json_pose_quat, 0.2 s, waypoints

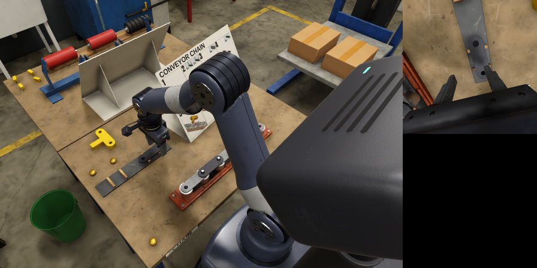R 521 32 68, 0 -1 -100, 100 3 0, 60. Base. Camera -18 335 858, 46 -45 -77, -70 -71 0
{"arm": {"position": [0.521, 0.032, 0.068], "rotation": [0.004, 0.697, 0.717, -0.002], "gripper": 0.060}, "base": [0.000, 0.000, 0.000]}

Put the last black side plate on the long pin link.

{"arm": {"position": [0.543, 0.041, 0.060], "rotation": [0.004, 0.696, 0.718, 0.000]}}
